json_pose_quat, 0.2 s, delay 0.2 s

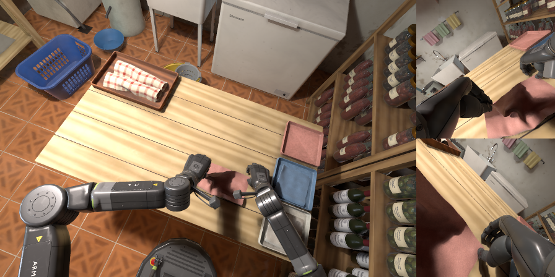R 634 -101 18, 12 3 -99, 96 26 12, 22, tips 15 28 124, 21 65 125, 4 66 125, -12 66 122, -27 68 109. L 557 88 130, 14 -11 -98, -99 6 -14, 0, tips 15 -41 126, 22 -49 125, 4 -48 126, -13 -47 122, -27 -49 110. Base. Camera 377 81 858, 39 5 -92, 35 -93 9
{"right": {"position": [0.634, -0.101, 0.018], "rotation": [0.037, 0.606, 0.793, 0.048], "gripper": 0.022, "thumb": [0.015, 0.028, 0.124], "index": [0.021, 0.065, 0.125], "middle": [0.004, 0.066, 0.125], "ring": [-0.012, 0.066, 0.122], "little": [-0.027, 0.068, 0.109]}, "left": {"position": [0.557, 0.088, 0.130], "rotation": [0.011, -0.681, 0.727, -0.089], "gripper": 0.000, "thumb": [0.015, -0.041, 0.126], "index": [0.022, -0.049, 0.125], "middle": [0.004, -0.048, 0.126], "ring": [-0.013, -0.047, 0.122], "little": [-0.027, -0.049, 0.110]}, "base": [0.000, 0.000, 0.000]}

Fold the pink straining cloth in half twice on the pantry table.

{"right": {"position": [0.634, -0.100, 0.016], "thumb": [0.015, 0.028, 0.125], "index": [0.021, 0.065, 0.126]}, "left": {"position": [0.519, 0.080, 0.125], "rotation": [0.048, -0.672, 0.728, -0.126], "thumb": [0.016, -0.060, 0.119], "index": [0.020, -0.039, 0.122], "middle": [0.004, -0.043, 0.123], "ring": [-0.013, -0.048, 0.122]}}
